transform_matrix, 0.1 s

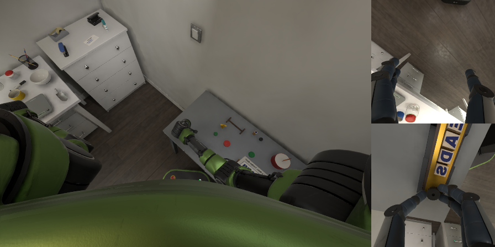R 426 36 68, -1 0 -100, -95 32 1, 21, tips 0 -21 146, 12 18 147, -12 17 146. L 251 741 262, 0 0 -100, -100 0 0, 126, tips 0 75 145, 12 -74 147, -12 -74 147. Base. Camera 91 8 1029, 39 3 -92, 8 -100 0
right matrix: -0.317 -0.948 -0.014 0.426 -0.948 0.317 0.001 0.036 0.004 0.013 -1.000 0.068; gripper: 0.021; thumb: 0.000 -0.021 0.146; index: 0.012 0.018 0.147; middle: -0.012 0.017 0.146
left matrix: 0.000 -1.000 -0.002 0.251 -1.000 0.000 -0.002 0.741 0.002 0.002 -1.000 0.262; gripper: 0.126; thumb: 0.000 0.075 0.145; index: 0.012 -0.074 0.147; middle: -0.012 -0.074 0.147
base: 0.000 0.000 0.000

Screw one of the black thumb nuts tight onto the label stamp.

right matrix: -0.122 -0.993 0.003 0.427 -0.993 0.122 0.000 0.036 -0.001 -0.003 -1.000 0.068; gripper: 0.017; thumb: 0.000 -0.019 0.145; index: 0.012 0.016 0.147; middle: -0.012 0.016 0.146
left matrix: 0.000 -1.000 -0.001 0.251 -1.000 0.000 -0.001 0.742 0.001 0.001 -1.000 0.262
